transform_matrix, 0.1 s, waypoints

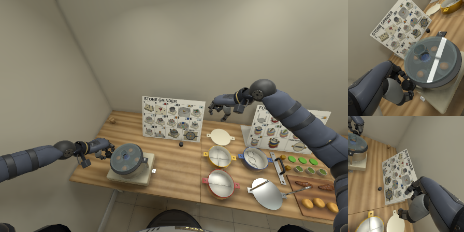R 531 -199 377, 0 0 -100, 70 71 0, 27, tips 14 18 124, 15 75 126, 6 44 74, -10 40 66, -22 39 60. L 437 353 172, 0 0 -100, -81 58 0, 20, tips 15 -22 124, 15 -71 126, 6 -43 74, -10 -40 66, -22 -39 60. Base. Head 0 49. Camera 129 1 833, 66 0 -75, 0 -100 0
right matrix: -0.712 0.702 -0.002 0.531 0.702 0.712 -0.003 -0.199 0.000 -0.003 -1.000 0.377; gripper: 0.027; thumb: 0.014 0.018 0.124; index: 0.015 0.075 0.126; middle: 0.006 0.044 0.074; ring: -0.010 0.040 0.066; little: -0.022 0.039 0.060
left matrix: -0.585 -0.811 -0.004 0.437 -0.811 0.585 -0.004 0.353 0.006 0.001 -1.000 0.172; gripper: 0.020; thumb: 0.015 -0.022 0.124; index: 0.015 -0.071 0.126; middle: 0.006 -0.043 0.074; ring: -0.010 -0.040 0.066; little: -0.022 -0.039 0.060
base: 0.000 0.000 0.000
head: 0.001 0.849

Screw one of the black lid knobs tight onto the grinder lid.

right matrix: -0.716 0.698 -0.004 0.531 0.698 0.716 -0.001 -0.200 0.002 -0.004 -1.000 0.376; gripper: 0.026; thumb: 0.014 0.017 0.124; ring: -0.010 0.040 0.065; little: -0.022 0.040 0.059
left matrix: -0.518 -0.855 -0.005 0.437 -0.855 0.518 -0.005 0.353 0.007 0.002 -1.000 0.172; gripper: 0.019; middle: 0.006 -0.044 0.074; ring: -0.010 -0.040 0.065; little: -0.021 -0.039 0.059
head: -0.001 0.848
